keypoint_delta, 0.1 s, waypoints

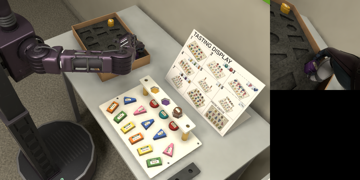R 4 1073 1104, 0 100 0, 53 0 85, 39, tips 13 15 104, 20 67 105, 6 66 105, -9 34 55, -18 33 49. Base. Camera 1119, 0 78 62, 100 0 0

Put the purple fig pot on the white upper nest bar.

R499501500498501496503501504t500498500i500496500m500497500r500500502l501500500 B500500500
